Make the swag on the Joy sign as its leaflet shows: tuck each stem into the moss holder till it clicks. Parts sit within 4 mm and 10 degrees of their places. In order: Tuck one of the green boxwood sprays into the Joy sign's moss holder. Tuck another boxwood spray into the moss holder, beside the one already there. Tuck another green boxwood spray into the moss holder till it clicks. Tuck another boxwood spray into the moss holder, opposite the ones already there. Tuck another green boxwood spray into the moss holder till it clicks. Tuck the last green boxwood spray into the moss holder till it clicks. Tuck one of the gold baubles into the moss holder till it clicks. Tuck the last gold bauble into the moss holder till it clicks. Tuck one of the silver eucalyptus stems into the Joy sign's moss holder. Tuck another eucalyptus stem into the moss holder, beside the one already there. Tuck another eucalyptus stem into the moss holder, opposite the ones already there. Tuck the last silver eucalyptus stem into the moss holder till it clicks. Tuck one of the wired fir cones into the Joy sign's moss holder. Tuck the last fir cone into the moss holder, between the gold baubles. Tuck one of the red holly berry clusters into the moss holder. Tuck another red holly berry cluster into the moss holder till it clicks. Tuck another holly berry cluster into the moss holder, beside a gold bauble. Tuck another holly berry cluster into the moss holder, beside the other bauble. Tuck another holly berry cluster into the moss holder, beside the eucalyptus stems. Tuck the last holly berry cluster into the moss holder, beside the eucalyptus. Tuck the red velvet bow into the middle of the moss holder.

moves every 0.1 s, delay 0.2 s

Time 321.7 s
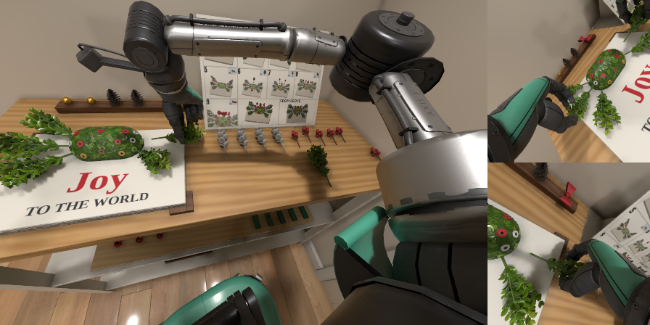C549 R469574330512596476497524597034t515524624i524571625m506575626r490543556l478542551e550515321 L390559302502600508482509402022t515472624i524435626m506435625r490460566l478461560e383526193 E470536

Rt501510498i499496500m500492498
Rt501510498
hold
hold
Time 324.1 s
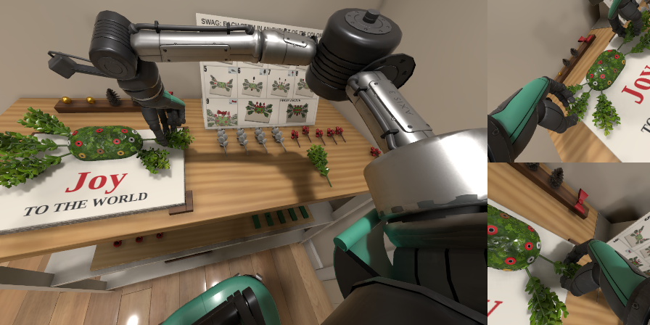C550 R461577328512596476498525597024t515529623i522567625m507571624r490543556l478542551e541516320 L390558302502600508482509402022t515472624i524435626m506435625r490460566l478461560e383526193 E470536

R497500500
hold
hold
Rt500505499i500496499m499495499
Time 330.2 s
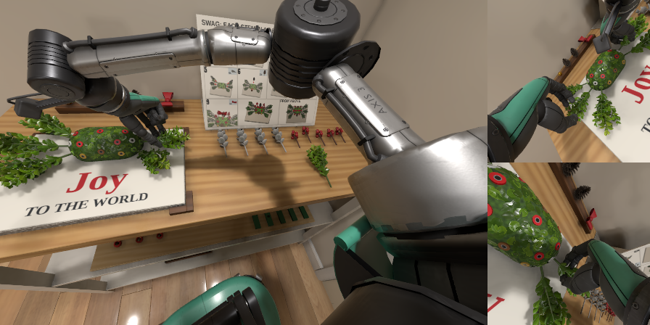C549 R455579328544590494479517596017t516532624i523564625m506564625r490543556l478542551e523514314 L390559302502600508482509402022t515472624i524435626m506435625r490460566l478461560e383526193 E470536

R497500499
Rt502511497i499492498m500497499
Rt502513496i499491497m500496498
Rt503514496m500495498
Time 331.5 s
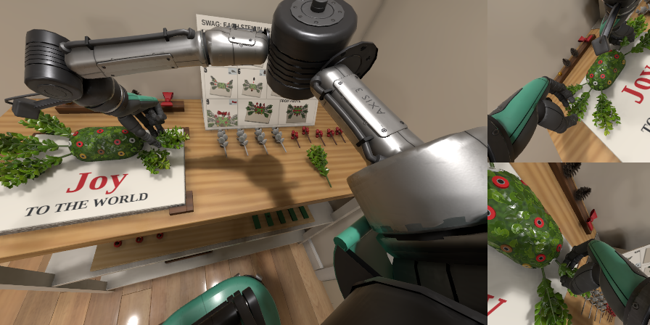C549 R454579328544590494479516596021t514530624i523566625m507566625r490543556l478542551e523514314 L390559302502600508482509402022t515472624i524435626m506435625r490460566l478461560e383526193 E470536

Rt500493500i500506500m500506500r500499501l500499501
Rt500490500i500509500m500508500r500497503
Rr500498506l500499504
Ri500504501m500504501r500499504l500499504
Rr500500503l501499506
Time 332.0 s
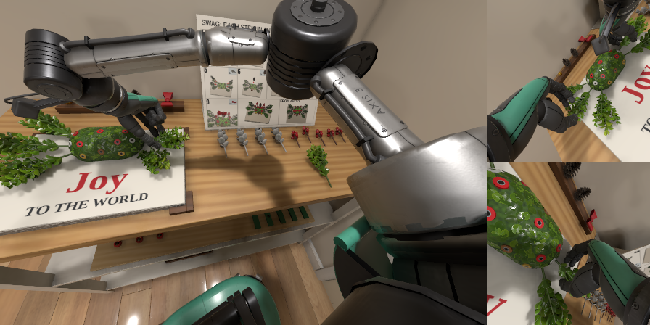C549 R454579328544590494479516596039t514520624i524574625m507574625r490540560l478540553e523514314 L390559302502600508482509402022t515472624i524435626m506435625r490460566l478461560e383526193 E470536

Rt501499500r500500502
Rt501497501i500502500m500502500r500500502l501499504
R500499500t501494501i500505500m500505500r500500502l500500502
R499498501i500505500r500500502l500500501
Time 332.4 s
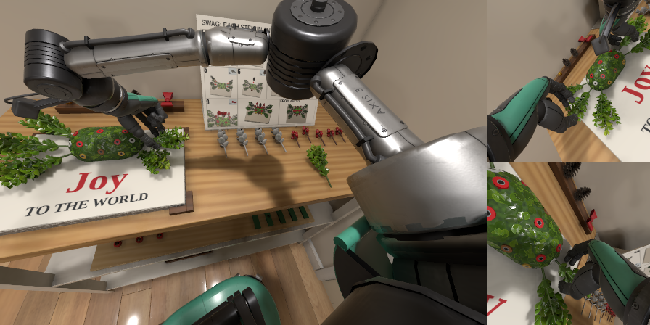C549 R454579328544590494479516596042t515519624i524575626m507575626r490540563l479539558e523514314 L390559302502600508482509402022t515472624i524435626m506435625r490460566l478461560e383526193 E470536

R497494501r500500502
R496490501r500500502
R494486501
R492482501
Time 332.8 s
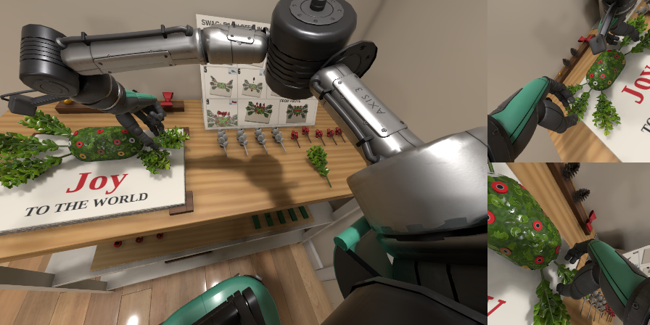C549 R453576329544590494479516596051t515514625i524580626m507580626r490540565l478539559e522514314 L390559302502600508482509402022t515472624i524435626m506435625r490460566l478461560e383526193 E470536

R490479501
R489478501
R491481501
R494486500
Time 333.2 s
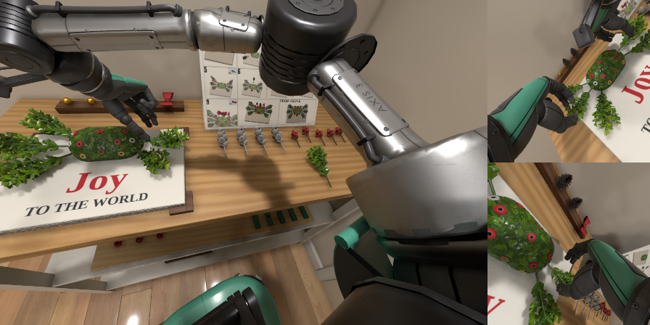C549 R449568329544590494479516596051t515514625i524580626m507580626r490540566l479539559e519511312 L390559302502600508482509402022t515472624i524435626m506435625r490460566l478461560e383526193 E470536

R497492500
hold
hold
hold
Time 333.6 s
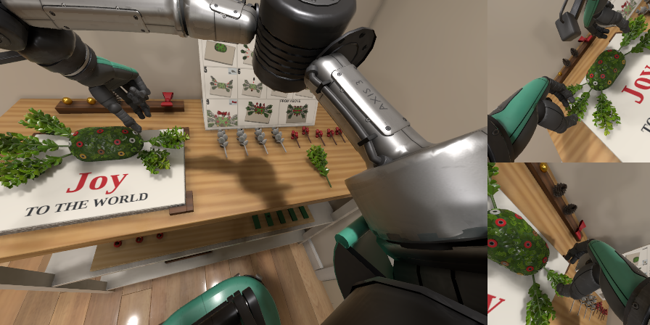C549 R447565329544590494479517596051t515514625i524580626m507580626r490540566l479539559e517510310 L390559302502600508482509402022t515472624i524435626m506435625r490460566l478461560e383526193 E470536

hold
R509497500501499500500t500495500i500505500m500505500e508492502
R519495499501498500500t500489500i500511500m500511500e520491507
R531493499500494501500t500485500i500515500m500515500e535491513
R539494499499490503500t500488500i500512500m499512500e549492516
R544495499500486504500t500493499
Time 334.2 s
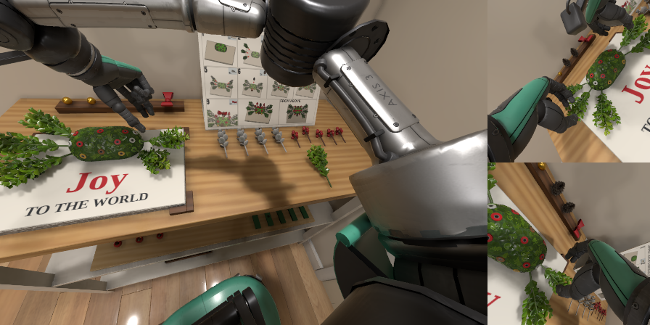C549 R452564329544590496477515596066t515506625i524588626m507588626r490540566l479539559e525508313 L390559303502600508482509402022t515472624i524435626m506435625r490460566l478461560e383526193 E470536

R545495498500484504500
R545495497499482504500
R545495498498482504500
R545496498498482505500
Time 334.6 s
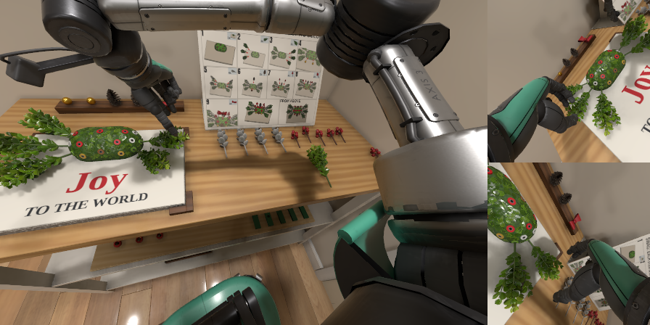C549 R470561329538592505456513589085t515497624i524597626m506597626r490540566l479539559e551506318 L390559302502600508482509402022t515472624i524435626m506435625r490460566l478461560e383526193 E470536

R545498498498482505500e569511488
R545498499498482504500e568516482
R545497499498482504500e567520475
R545499498497482504500
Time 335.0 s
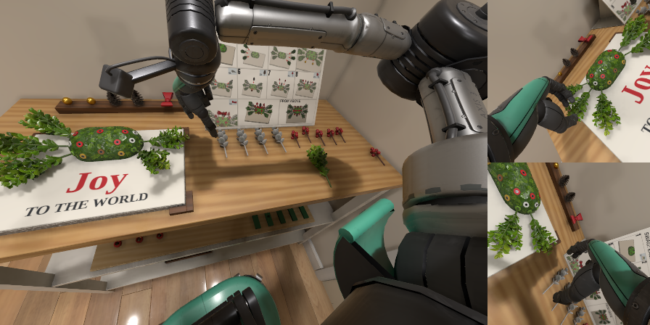C549 R491560329528595513431510571085t515497624i524597626m506597626r490540566l479539559e580512314 L390559303502600509482509402022t515472624i524435626m506435625r490460566l478461560e383526193 E470536

R545498499497482504500
R546500499497482504500
R546500500497482504500
R545500500497482504500
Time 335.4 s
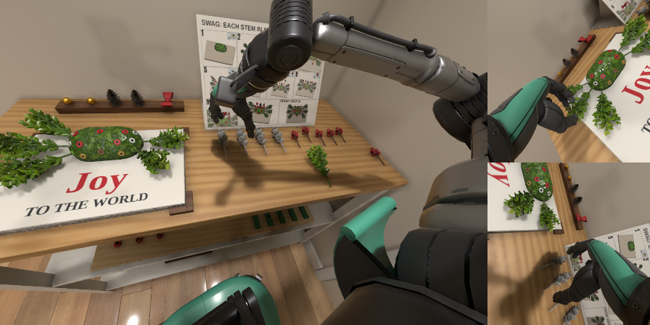C549 R507560329519597516416508553085t515497624i524597626m506597626r490540566l479539559e605523299 L390559302502600508482509402022t515472624i524435626m506435625r490460566l478461560e383526193 E470536

R545501500496482504500
R545502500496482503500
R545502500496481502500e515521465
R545503500496481502500e509519472
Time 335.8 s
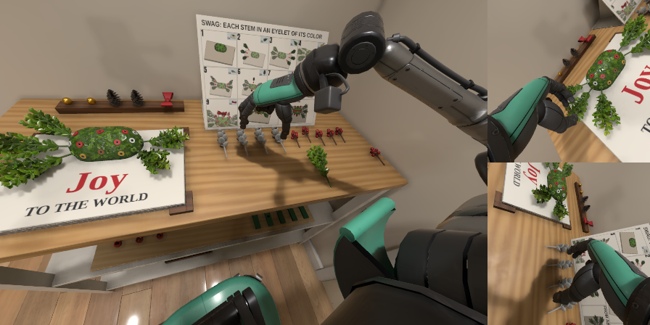C549 R525560329509598515404505529085t515497624i524597626m506597626r490540566l479539559e619534280 L390559302502600508482509402022t515472624i524435626m506435625r490460566l478461560e383526193 E470536

R545504501495482502500
R545506501495482501500
R545507500495482501500
R547508500495482500500
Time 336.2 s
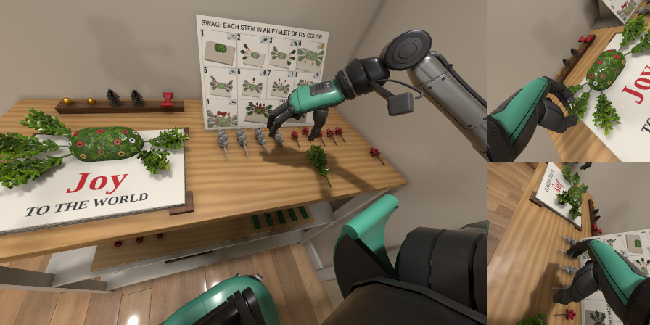C549 R544562329502599511400502502085t515497624i524597626m506597626r490540566l479539559e622541269 L390559303502600509482509402022t515472624i524435626m506435625r490460566l478461560e383526193 E470536

R547510500495484500500e500506495
R543514500496488499500
R536516500498493499500
R523517500
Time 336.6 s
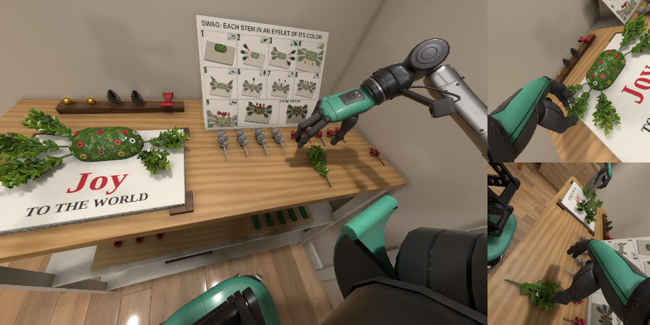C549 R564566329498600505403499477085t515497624i524597626m506597626r490540566l479539559e622544265 L390559303502600508482509402022t515472624i524435626m506435625r490460566l478461560e383526193 E470536

R510516501
R502510501
hold
hold
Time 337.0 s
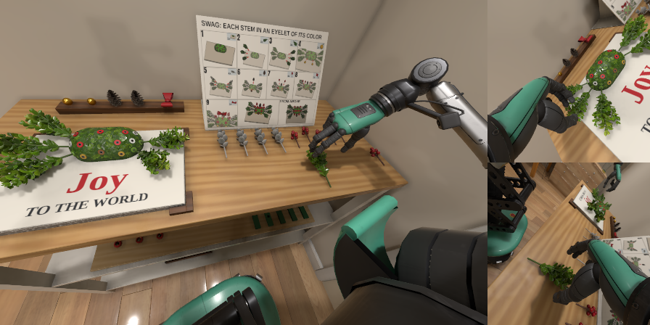C549 R570572329498600504403499474085t515497624i524597626m506597626r490540566l479539559e623544263 L390559303502600508482509402022t515472624i524435626m506435625r490460566l478461560e383526193 E470536

hold
hold
R501509500
R501518500
R501522500
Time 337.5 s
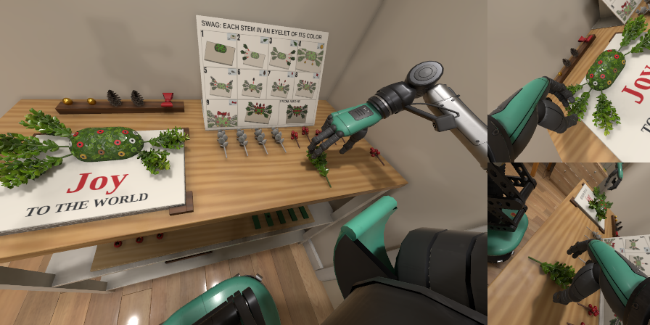C549 R570573329499600504403500474085t515497624i524597626m506597626r490540566l479539559e623544262 L390559303502600508482509402022t515472624i524435626m506435625r490460566l478461560e383526193 E470536

R501520500e500504496
R501516500e500503497
R500511500e500502498
R501511500t500507500i500496499m500496499e500501499
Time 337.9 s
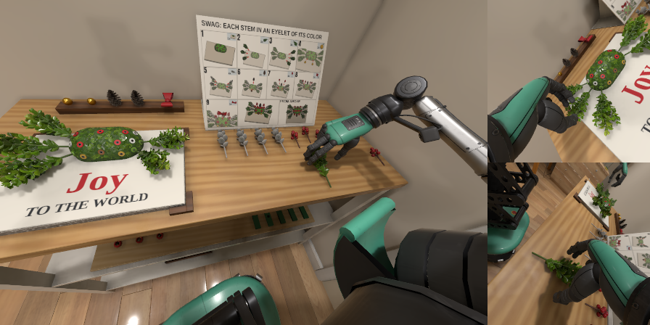C549 R571581329498600505403500474085t515497624i524597626m506597626r490540564l479539559e623545261 L390559302502600508482509402022t515472624i524435626m506435625r490460566l478461560e383526193 E470536

hold
Rt500506500i500496500m500496500
Rt500506500i500494500m501495500
Rt500506500i500493500m501495500
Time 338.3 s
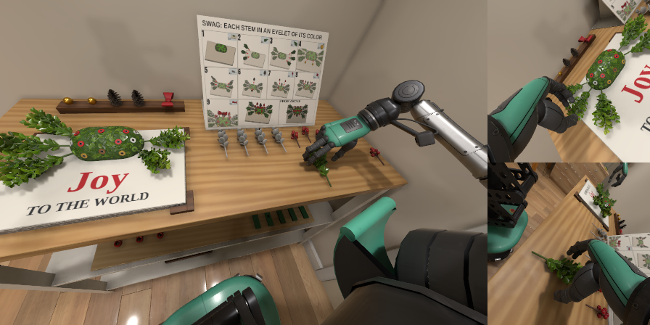C549 R570581330498600506403499474075t515503624i524593625m506593625r490540563l478539559e623545261 L390559303502600509482509402022t515472624i524435626m506435625r490460566l478461560e383526193 E470536

Rt500506500m500495500
Rt500505500i500494500m500495500
Rt500505500i500494500m500495500
Rt500504500i500494500m500495500
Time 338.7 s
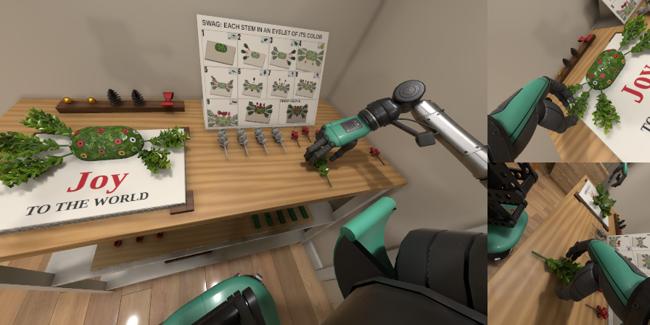C549 R570581330498600506403499474061t515510624i524585625m506587625r490540563l478539559e623545261 L390559303502600509482509402022t515472624i524435626m506435625r490460566l478461560e383526193 E470536

Rt500504500i500495500m500495500
Rt500504500i500500501m500501500
Rt500504500m500501500
Rt500503500
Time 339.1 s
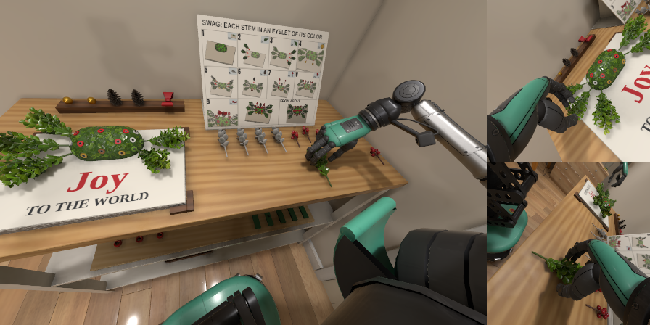C549 R570581330498600506403499474053t515514624i524581625m506583625r490540563l478539559e623545261 L390559302502600509482509402022t515472624i524435626m506435625r490460566l478461560e383526193 E470536

Rt500503500i500500499
Rt499503500i500501499
Rt499503500
Rt500503500
Rt500503500
R503508500t500502500i500497501m500498500r500500503
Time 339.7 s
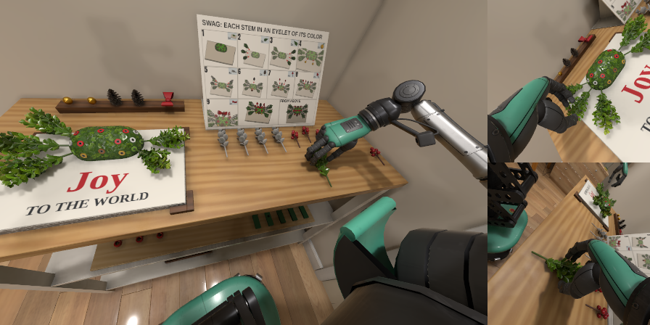C549 R570581330498600506403499474049t515520624i524584625m506585625r490540563l478539559e623545261 L390559302502600509482509402022t515472624i524435626m506435625r490460566l478461560e383526193 E470536

R503505500t501508498i500494500m500494499r500500501l501500498
R502500500t501515497i499491500m500491499r500501498
R502493500l501500497
R501484500t501516497i499491499m500491499r500500497
R500478500r500500497l500500498
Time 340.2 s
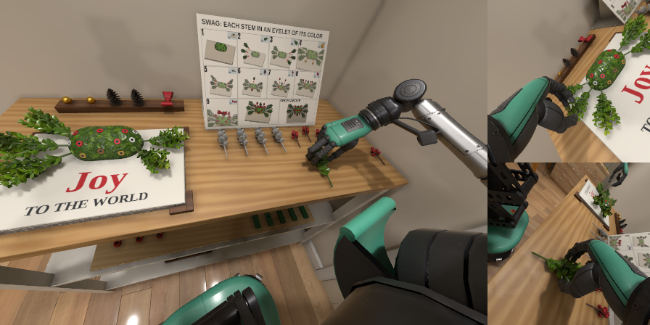C550 R571580329498600504403500474045t515522624i524581626m506583625r490541562l479539557e623545260 L390559302502600508482509402022t515472624i524435626m506435625r490460566l478461560e383526193 E470536

R499479500l500500498
R499484500r500501497l500501498
R500490500
R500495500l500501498
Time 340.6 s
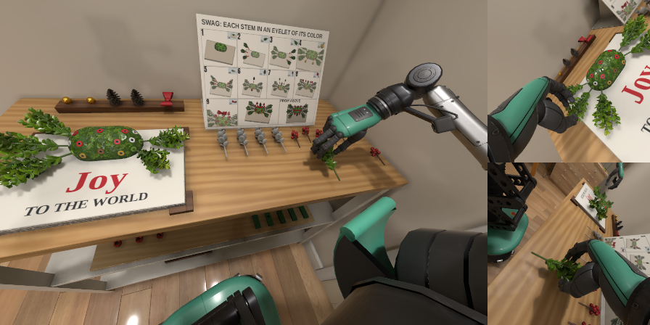C550 R571572329499600504403500474045t515521624i524580625m506582625r490541558l479540554e623543262 L390559302502600508482509402022t515472624i524435626m506435625r490460566l478461560e383526193 E470536

Rr499501498l500501498
hold
hold
hold
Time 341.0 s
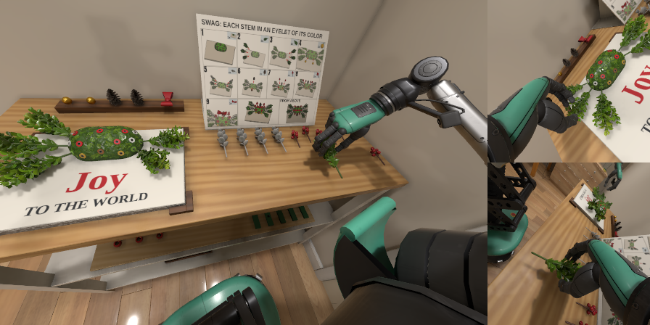C550 R571571329499600504403500474045t515521624i524580625m506582625r490542556l478541552e623543263 L390559302502600508482509402022t515472624i524435626m506435625r490460566l478461560e383526193 E470536

R499491495e499504500
R497481490500501500500
R495470484500503499500
R492464479500506498500
R484460478501509496500
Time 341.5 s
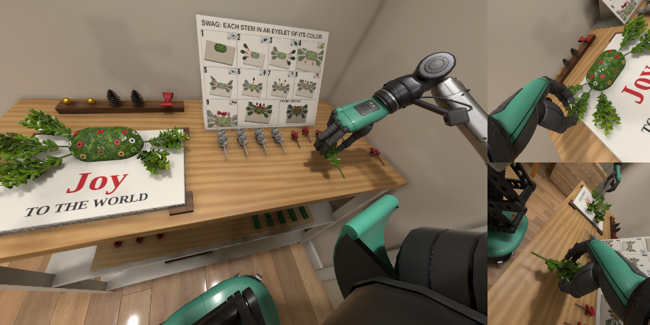C549 R570566327499600504403500476045t515521624i524580625m506582625r490542556l478541552e623545262 L390559303502600508482509402022t515472624i524435626m506435625r490460566l478461560e383526193 E470536

R475461480501512495500e499497508
R462468488500513494500e498490521
R452478496499514494500e495482532
R446487503499514494500
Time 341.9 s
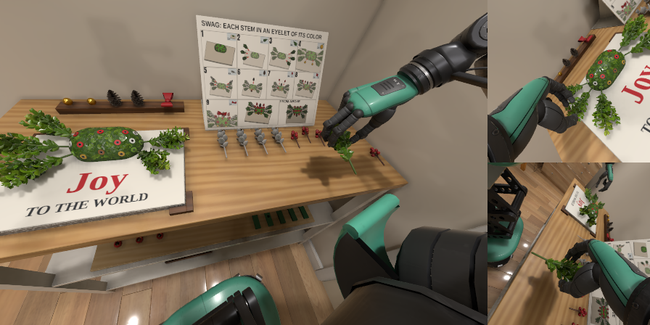C549 R562550318506600506401507490045t515521624i524580625m506582625r490542556l478541552e623543265 L390559303502600508482509402022t515472624i524435626m506435625r490460566l478461560e383526193 E470536

R445492507500515494500
R445497510500515494500
R445499511500514495500
R444500512499514495500
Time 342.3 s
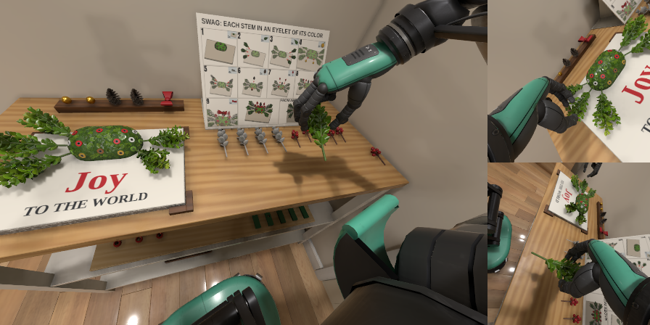C550 R541544319517598503402517511045t515521624i524580625m506582625r490542556l478541552e617531282 L390558302502600508482509402022t515472624i524435626m506435625r490460566l478461560e383526193 E470536

R444500513499515494500
R445501513499515494500e456472543
R445501513499514495500e453472537
R446501514499514495500
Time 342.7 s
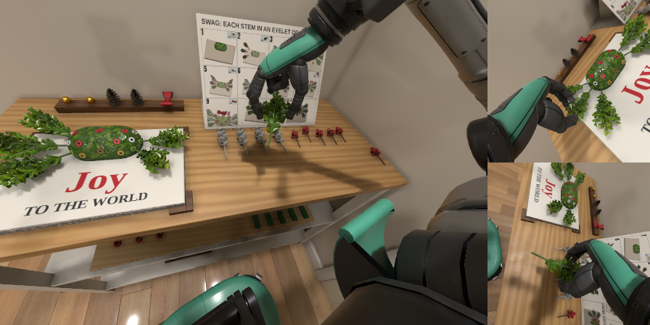C550 R518544323526597497408526530045t515522624i524580625m506582625r490542556l478541552e602520302 L390558302502600508482509402022t515472624i524435626m506435625r490460566l478461560e383526193 E470536

R446503515498515494500
R446504516498515495500
R447508517498515495500
R450513520498514495500e444489513
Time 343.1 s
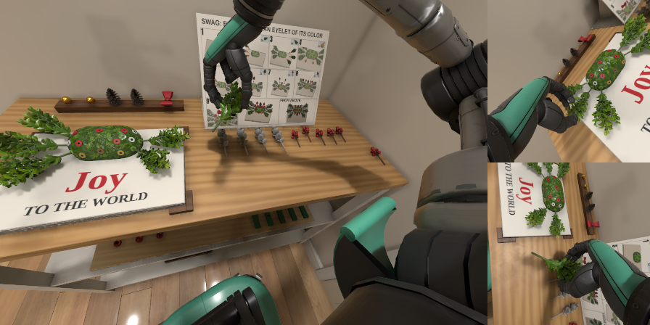C550 R495544328532594488419534547045t515522624i524580625m506582625r490542556l478541552e578510315 L390558302502600508482509402022t515472624i524435626m506435625r490460566l478461560e383526193 E470536

R453518523498514495500
R460525527498515495500
R466533529497515495500
R473539531497513496500
